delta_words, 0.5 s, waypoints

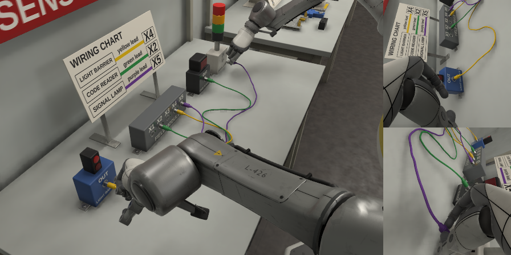R 173 682 1304, -36 91 21, -50 0 -87, 0, tips 18 41 122, 19 64 124, 7 48 68, -12 47 60. L -131 539 425, -49 87 -3, 5 0 -100, 12, tips 16 -31 122, 18 -71 124, 7 -47 80, -11 -44 71. Camera 731, 0 62 78, 100 0 0

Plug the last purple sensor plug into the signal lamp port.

R left 5 up 2 away 3 tipaway 3 tipleft 4t496510496i501491496m500500500r500500500 L right 0 close 1t500500500i500500500m500501500r500500500
